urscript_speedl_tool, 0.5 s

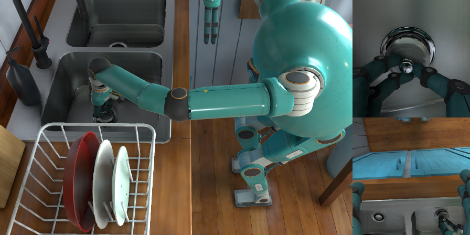R 106 719 917, 0 100 0, -2 0 -100, 126, tips 0 -75 146, 12 74 147, -12 74 147. L -274 985 754, -14 99 3, -36 -2 -93, 3, tips 0 9 144, 12 -19 147, -12 -3 144. Camera 1775, 0 80 60, 100 0 0

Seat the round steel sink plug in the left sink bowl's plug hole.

speedl(in_tool([0.000, 0.000, 0.000, 0.00, 0.00, 0.00]), a=5) # right
rq_move(0) # right
set_thumb([0.000, 0.000, 0.000]) # right
set_index([0.000, 0.000, 0.000]) # right
set_middle([0.000, 0.000, 0.000]) # right
speedl(in_tool([0.002, 0.000, 0.023, 0.00, 0.00, 0.00]), a=5) # left
rq_move(255) # left
set_thumb([0.000, 0.000, 0.000]) # left
set_index([0.000, 0.000, 0.000]) # left
set_middle([0.000, -0.003, 0.002]) # left
